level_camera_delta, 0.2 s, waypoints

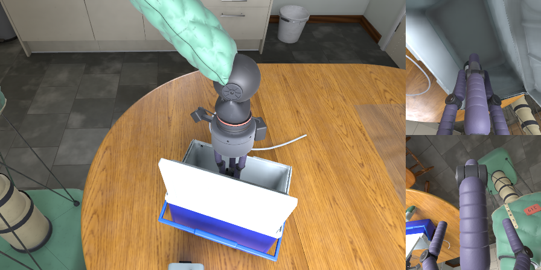R -621 281 48, 0 100 0, -100 0 -7, 102. L 77 532 363, 6 100 -5, -28 -3 -96, 23. Camera 1515, 2 75 66, 100 -3 0

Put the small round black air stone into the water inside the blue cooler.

R500500500500500500501 L531503490500500499477
